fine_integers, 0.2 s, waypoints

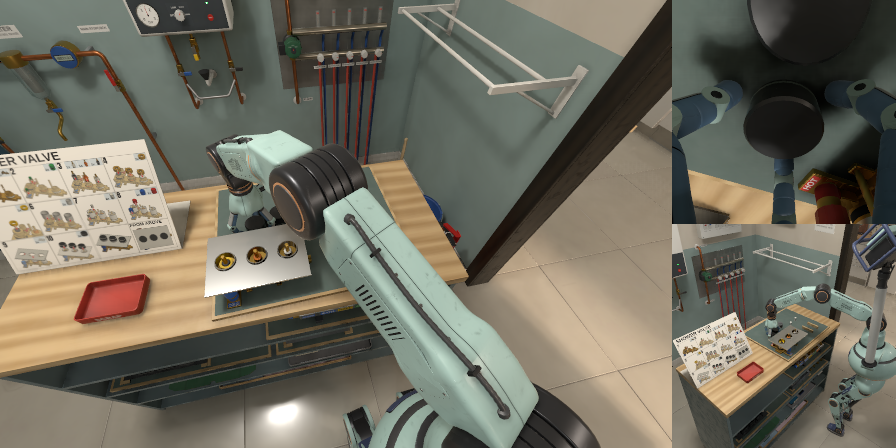R 595 265 27, 0 0 -100, -99 11 0, 70, tips 0 -43 147, 37 22 147, -36 21 146. Base. Head -17 52. Camera 44 188 669, 59 -18 -78, -30 -96 0
59518,26521,2674,20878,-23394,-10,6976,0,-4348,14662,3720,2164,14665,-3647,2105,14645,0,0,0,-2995,9013

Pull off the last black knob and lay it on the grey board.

59520,26524,2656,20876,-23393,-7,7598,0,-4487,14658,3939,2247,14660,-4147,2405,14645,-5,13,0,-2995,9013
